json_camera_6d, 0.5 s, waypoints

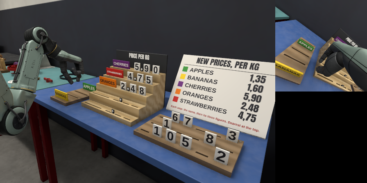R -320 -60 912, 8 91 40, 69 -34 64, 7, tips 19 38 149, 21 74 150, 8 52 90, -14 48 80. Base. Camera 369, 2 -95 -31
{"arm": {"position": [-0.320, -0.060, 0.912], "rotation": [-0.719, -0.223, 0.658, 0.690, -0.342, 0.638], "gripper": 0.007, "thumb": [0.019, 0.038, 0.149], "index": [0.021, 0.074, 0.150], "middle": [0.008, 0.052, 0.090], "ring": [-0.014, 0.048, 0.080]}, "base": [0.000, 0.000, 0.000]}

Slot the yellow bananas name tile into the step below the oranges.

{"arm": {"position": [-0.409, -0.020, 0.957], "rotation": [-0.726, -0.227, 0.649, 0.682, -0.357, 0.638], "gripper": 0.007, "thumb": [0.019, 0.037, 0.149], "index": [0.021, 0.075, 0.150], "middle": [0.008, 0.052, 0.090], "ring": [-0.014, 0.048, 0.079]}, "base": [0.000, 0.000, 0.000]}
